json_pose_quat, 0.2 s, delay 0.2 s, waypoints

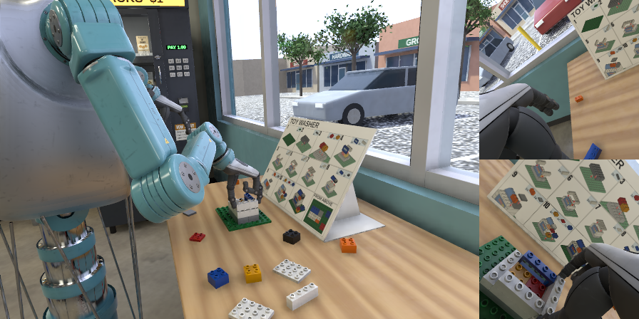R 414 -224 68, 1 -1 -100, 91 -41 1, 39, tips 15 10 124, 15 82 125, 6 45 63. L 396 104 242, 0 0 -100, -100 0 0, 96, tips 15 12 123, 21 -106 124, 4 -106 125. Base. Camera -122 -809 385, 65 73 -24, 74 -67 -7
{"right": {"position": [0.414, -0.224, 0.068], "rotation": [0.005, 0.841, 0.541, 0.000], "gripper": 0.039, "thumb": [0.015, 0.010, 0.124], "index": [0.015, 0.082, 0.125], "middle": [0.006, 0.045, 0.063]}, "left": {"position": [0.396, 0.104, 0.242], "rotation": [0.000, -0.707, 0.707, 0.000], "gripper": 0.096, "thumb": [0.015, 0.012, 0.123], "index": [0.021, -0.106, 0.124], "middle": [0.004, -0.106, 0.125]}, "base": [0.000, 0.000, 0.000]}

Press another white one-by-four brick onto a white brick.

{"right": {"position": [0.413, -0.225, 0.060], "gripper": 0.023, "thumb": [0.017, 0.037, 0.120], "index": [0.018, 0.055, 0.120]}, "left": {"position": [0.396, 0.104, 0.243]}}
